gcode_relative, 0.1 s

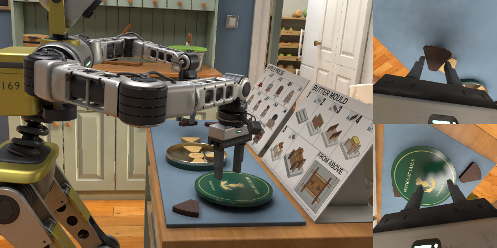R 478 -225 91, 0 0 -100, -77 -64 0, 60. L 418 302 82, 0 1 -100, 74 -68 0, 49. Base. Camera 274 -1185 471, 10 96 -26, 100 -9 5

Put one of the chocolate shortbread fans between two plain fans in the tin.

T2 G91 G1 X5.6 Y-22.6 Z0.2 A0.0 B0.0 C0.0 S45.0
